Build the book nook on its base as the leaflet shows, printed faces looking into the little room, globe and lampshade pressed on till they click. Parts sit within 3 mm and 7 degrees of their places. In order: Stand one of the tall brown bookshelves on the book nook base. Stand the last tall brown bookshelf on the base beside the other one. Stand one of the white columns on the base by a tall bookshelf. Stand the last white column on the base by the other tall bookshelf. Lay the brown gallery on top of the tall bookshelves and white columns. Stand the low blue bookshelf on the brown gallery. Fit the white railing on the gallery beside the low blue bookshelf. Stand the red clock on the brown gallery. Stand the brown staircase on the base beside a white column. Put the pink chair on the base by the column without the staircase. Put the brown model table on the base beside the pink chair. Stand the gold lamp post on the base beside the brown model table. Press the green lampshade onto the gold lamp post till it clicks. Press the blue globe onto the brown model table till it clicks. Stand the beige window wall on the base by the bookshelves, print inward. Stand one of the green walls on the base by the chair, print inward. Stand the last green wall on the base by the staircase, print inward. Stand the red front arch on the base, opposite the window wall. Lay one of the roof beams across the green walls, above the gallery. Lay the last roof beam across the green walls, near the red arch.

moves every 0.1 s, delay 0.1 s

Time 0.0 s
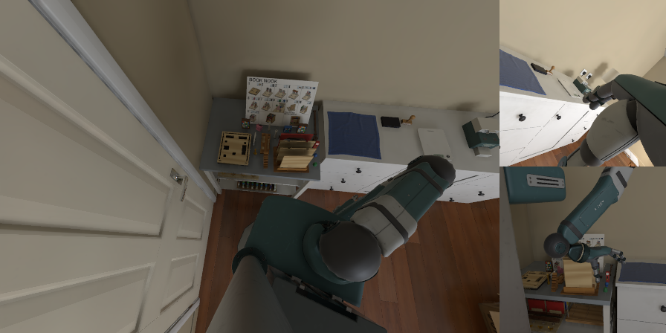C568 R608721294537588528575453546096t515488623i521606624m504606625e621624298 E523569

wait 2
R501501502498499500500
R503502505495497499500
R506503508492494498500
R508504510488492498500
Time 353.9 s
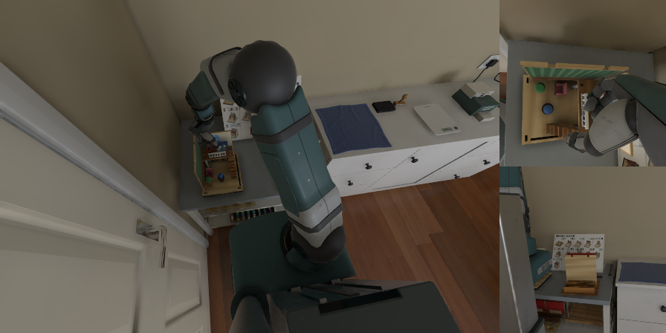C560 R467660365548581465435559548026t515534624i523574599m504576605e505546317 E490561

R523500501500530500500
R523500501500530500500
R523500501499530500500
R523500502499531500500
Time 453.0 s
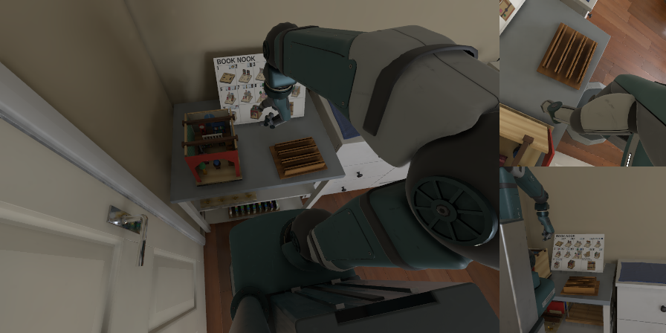C560 R508610353440580505580560494000t565541614i520549622m505540564e540528266 E490561

hold
hold
hold
hold
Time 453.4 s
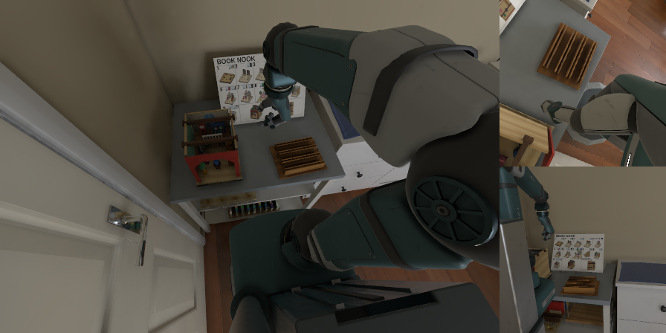C560 R508610353440580505580560494000t565541614i520549622m505540564e540528266 E490561

done
